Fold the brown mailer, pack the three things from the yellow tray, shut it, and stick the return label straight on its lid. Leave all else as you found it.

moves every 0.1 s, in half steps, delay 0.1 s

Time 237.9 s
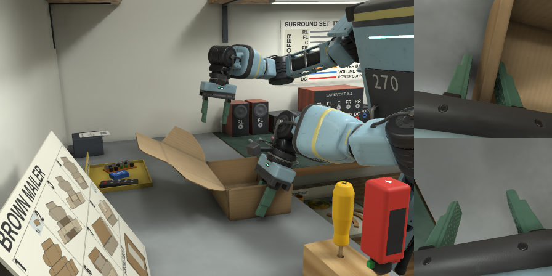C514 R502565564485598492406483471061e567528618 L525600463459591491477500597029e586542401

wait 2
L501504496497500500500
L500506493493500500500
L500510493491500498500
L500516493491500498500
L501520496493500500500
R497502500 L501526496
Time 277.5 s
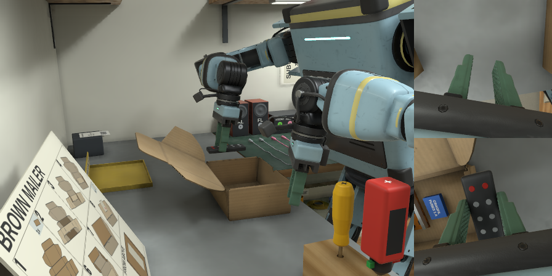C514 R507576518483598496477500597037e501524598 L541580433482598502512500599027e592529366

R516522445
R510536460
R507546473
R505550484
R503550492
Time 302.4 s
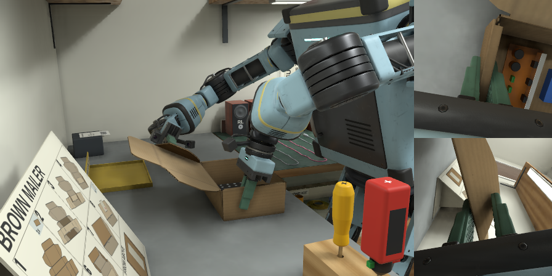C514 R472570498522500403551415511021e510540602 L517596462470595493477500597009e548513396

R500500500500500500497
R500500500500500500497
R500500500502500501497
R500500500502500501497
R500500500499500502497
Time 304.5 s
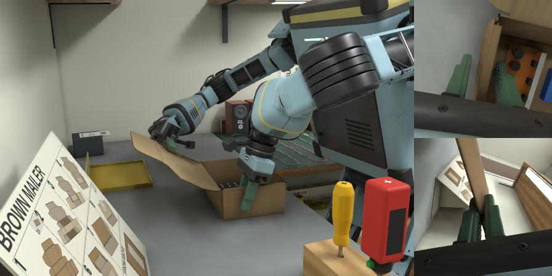C514 R472569498523499403551415513007e510540602 L517596462470595493478500598031e548513396

R509488502500502517500 L508476503
R512484504498502523500 L509466504
R512482504498500526500 L512456504503502500503e504468491
R515482503497500528500 L513448502507502500500
R516484505497500528500 L513448499513500499496
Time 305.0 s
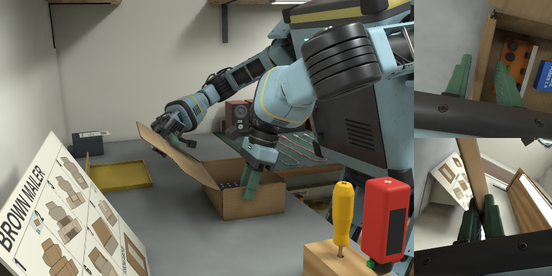C514 R475566498523499403564424515007e511539605 L519588463470595494478499598031e549508395

R519486504495500526500 L510454497518500499495
R519488504495500526500 L504462491522502497500
R519488504497500528500 L497470480528502496495
R520488503497500528500 L493474470532502497495
R520490503497500528500 L490478463534502498495e575498436
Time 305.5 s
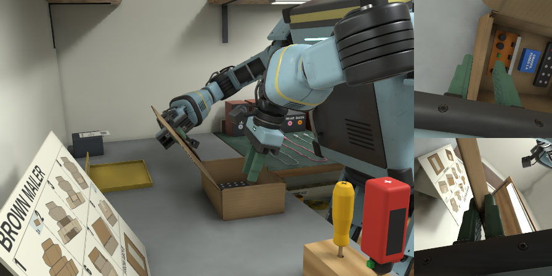C514 R480562500522499403580443519007e515538609 L521576461472595512479481596022e559504383

R521490505498500526500 L487478461534502498495
R521492505498500526500 L486476462532502497495
R521492505497500528500 L486476462532502497500
R522494507497500528500 L483474463532502497495
R522494507497500528500 L478472462534502498500
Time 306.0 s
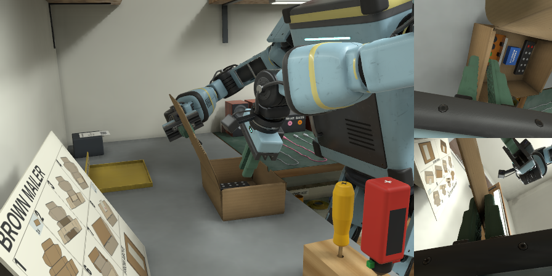C514 R486559501522499403592466521007e518537614 L517570450475587542480453586013e578505368

R522496507497500528500 L474472464534502498497
R524496505497500528500 L473474470531502498500
R524496505495500526500 L471476476531502498497
R521498505498500523500 L467478483524502498500
R516500502499500519500 L464480491
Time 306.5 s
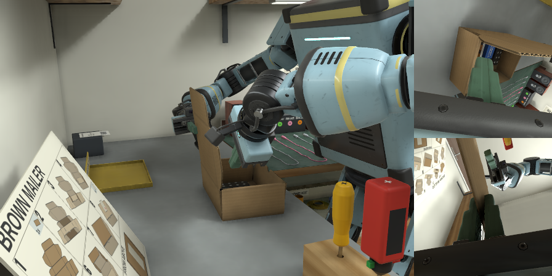C514 R493557503522500403597491522007e522536618 L510562441478571567480429568000e588511364

R509502502499500512500 L467484498503500500500
R503502502 L473490500
L482496501e485492507
hold
hold
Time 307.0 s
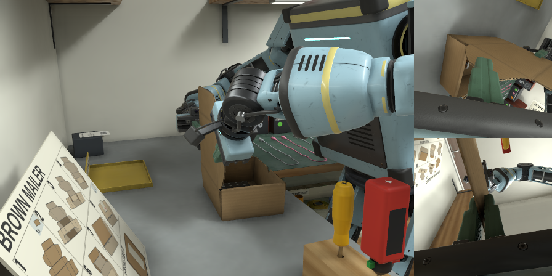C514 R495557503522500403597500522006e523536619 L503558440478567571480426564000e583512366

hold
hold
L497500510
L495502521
L493502530500502500500
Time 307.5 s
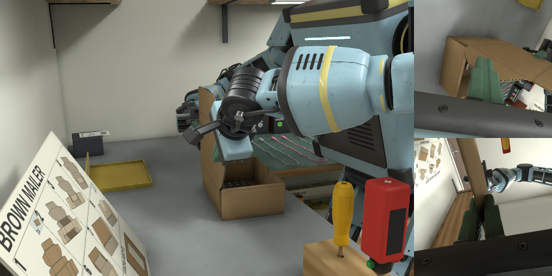C514 R495557503522500403597500522006e523536619 L502558440478567571480426564000e582512367

L492502531
L494502525
L499502514
L514500508
L527498507
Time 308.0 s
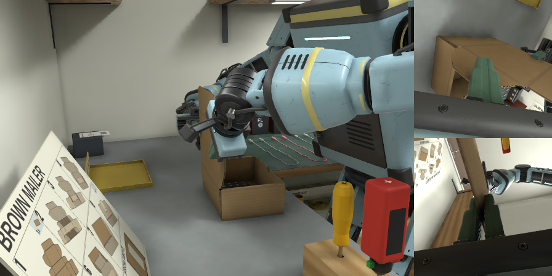C514 R495557503523500403597500523006e523536619 L501559447479567571480426564000e578512369

L531500508
L533500509500502500500
L532502514
L529502519e509490494
L525502523
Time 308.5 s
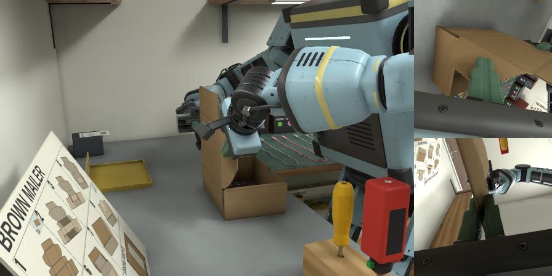C514 R495557503524500403597500524007e523536619 L508559450479567571481426564000e583511367

L521502528
L517500530
L515500531
L511500533
L507500535
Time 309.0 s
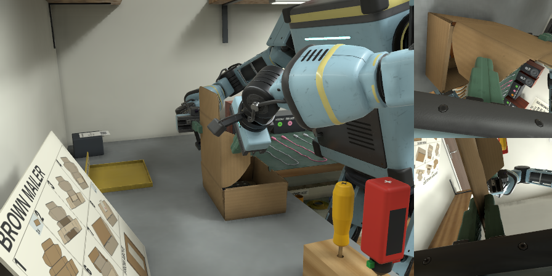C514 R495557504524500403597500524007e523536618 L513559457479567571481426564000e582510367

L501500528
L499500522
L499500512
hold
hold
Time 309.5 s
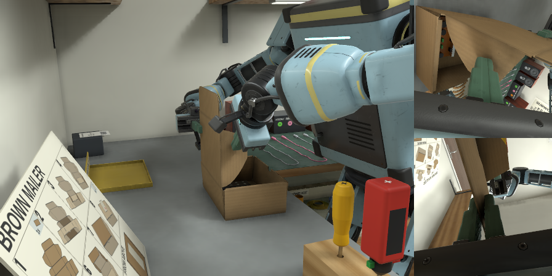C514 R495557504524500403597500524007e523536619 L514559462479567571481426564000e578509369

R502500497500506507500 L505502506500498500500
R508502499499506512500 L510506507500496500500
R514502501497504518500 L515508506
R519504501496504522500 L518512506
R519504501497504525500 L520514507
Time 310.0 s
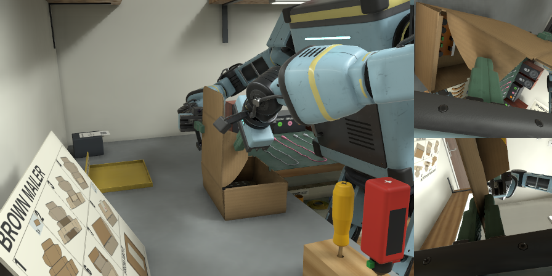C514 R497558504524500403597508524007e524536620 L516560463477567570479426564000e579509368

R520504500497504525500 L520514507e505498496
R520506500497504525500 L518516506
R520506503495504524500 L518516506500500500500
R520508503494502525500 L518518506
R522508501495502526500 L516518505
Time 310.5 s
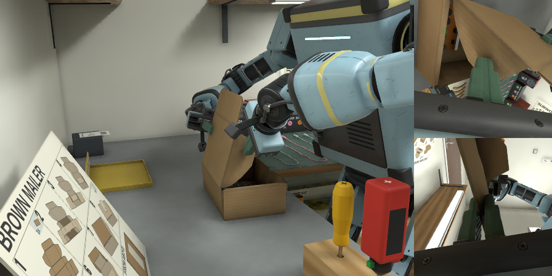C514 R503559506523500403593530522007e528536622 L521563464477567570479426564000e581509367

R522508501497502525500 L514518505
R522510501495502524500 L514518505
R520512503495502524500 L514522505
R522512501495500524500 L512522504
R522512501495500524500 L512522504
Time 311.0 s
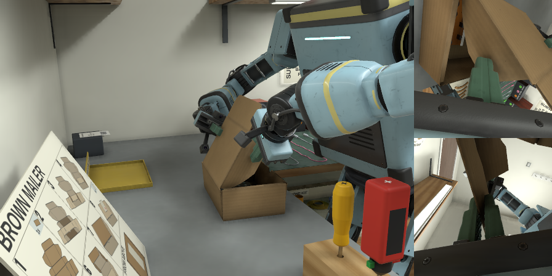C514 R509562507522501402583552519006e532537624 L525568465477567570479426564000e582511367

R519512501495500524500 L509520504
R516510502496500519500 L508518503
R513506499497500515500 L505514504e494500501
hold
hold
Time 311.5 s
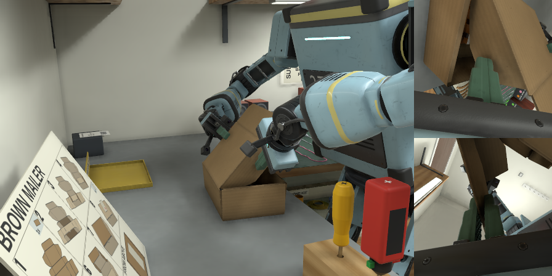C514 R513565508521501402572568516006e535539625 L528573466477567570479426564000e583513367

R501498498
hold
L498502499
L500500490
L501496481500502500500
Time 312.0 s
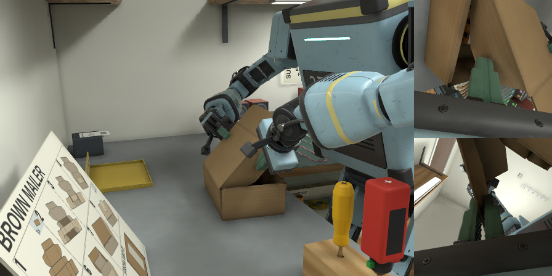C514 R513565508521501402571568516006e535539626 L528573466477567570479426564000e582513367

L502484474500504500500
R501500498 L504470471502506501500
L507452478509504502500
L509438487515502503500
L510424497515500503500
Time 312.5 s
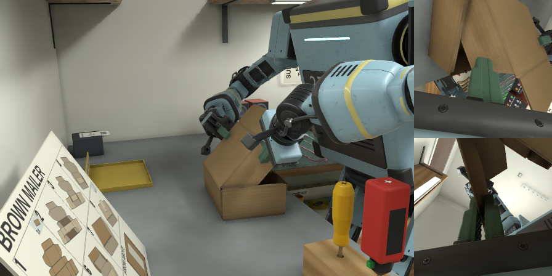C514 R513565507522501402571568516006e535539625 L529564459479564574482423561000e590511363

L511418506512500504500e524476491
L509422522508500503500
L509432539
L502456558
L493480570e431472526
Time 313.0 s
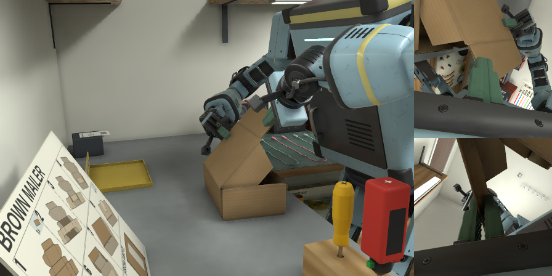C514 R513565507522501402571568517006e535539625 L532544465477558578484418556000e594505362

L489492572
L495494564
L508504540
L518516516
L524522505e500504500
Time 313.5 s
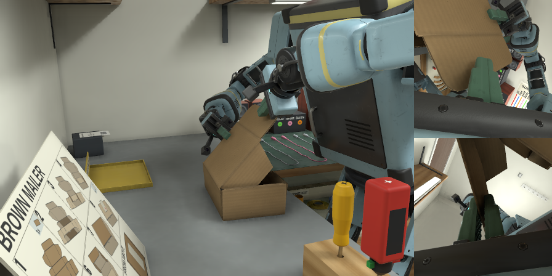C514 R513565507522501402571568516006e535539625 L531543480477558578484418556000e577499369

L522524504
L519528504
L515530503
L512532501
L507536500
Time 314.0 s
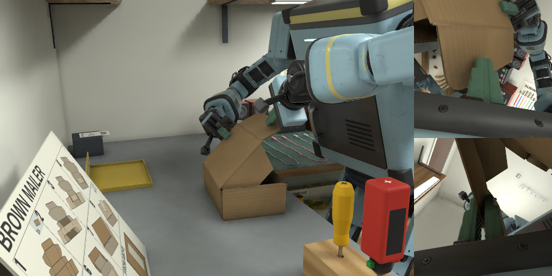C514 R513566507522502402570569517006e535539625 L536550481477557579484418555000e578502368

R500498500497500500500 L503538500
R502500501 L498538499
R503500502497500500500 L494536498
R504500501496500502500 L490538497
R504500501496500502500 L484538495498500499500e490508507
